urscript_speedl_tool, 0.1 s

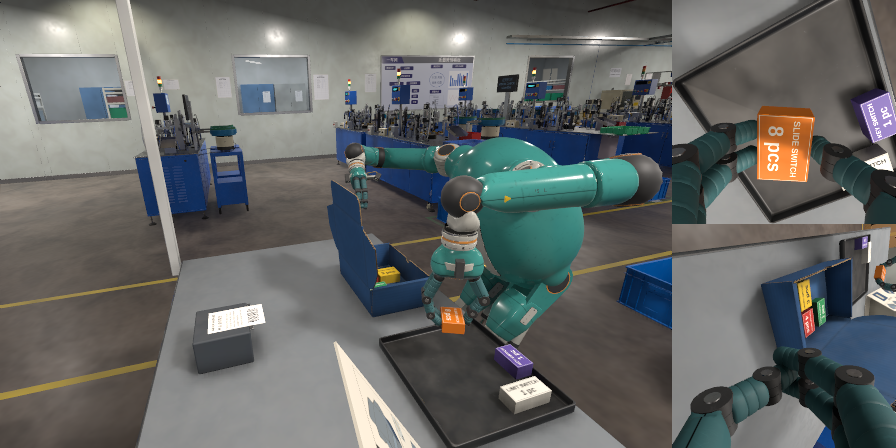R 76 337 1146, 6 67 -74, 6 -74 -67, 0, tips 0 2 141, 12 0 144, -12 0 144. L 209 394 574, 0 100 -1, 98 0 -20, 35, tips 0 27 145, 12 -26 146, -12 -26 146. Base. Camera 1304, -1 33 94, 100 3 0

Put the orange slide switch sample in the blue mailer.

speedl(in_tool([0.000, 0.000, 0.000, 0.00, 0.00, 0.00]), a=5) # right
rq_move(255) # right
set_thumb([0.000, 0.000, 0.000]) # right
set_index([0.000, 0.000, 0.000]) # right
set_middle([0.000, 0.000, 0.000]) # right
speedl(in_tool([0.143, -0.072, -0.027, -0.01, 0.01, 0.63]), a=5) # left
rq_move(214) # left
set_thumb([0.000, 0.000, 0.000]) # left
set_index([0.000, 0.000, 0.000]) # left
set_middle([0.000, 0.000, 0.000]) # left
set_base([0.000, 0.000, 0.00])
